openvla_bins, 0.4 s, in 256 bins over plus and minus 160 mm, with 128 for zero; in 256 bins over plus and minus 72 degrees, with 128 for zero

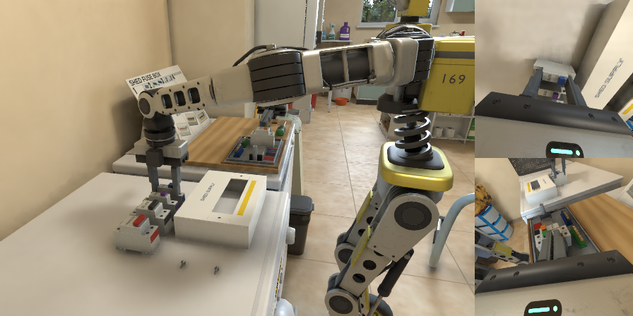R 95 -130 1131, -38 67 -64, -91 -16 38, 3. L -172 73 759, 1 92 39, 97 9 -22, 44. Base. Camera 1277, -1 -92 -39

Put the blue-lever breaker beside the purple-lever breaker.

128 128 128 128 128 128 15 128 130 129 128 128 128 80 128 128 128
